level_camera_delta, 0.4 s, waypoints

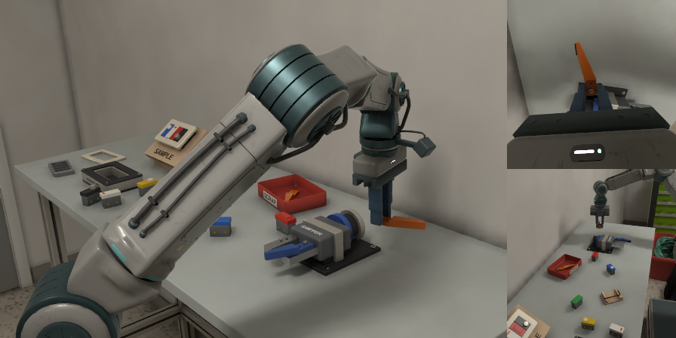R 199 455 1024, 1 100 2, -64 2 -77, 20. Camera 550, -2 33 95, 100 7 0

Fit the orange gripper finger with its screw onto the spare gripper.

R435480507500575502481
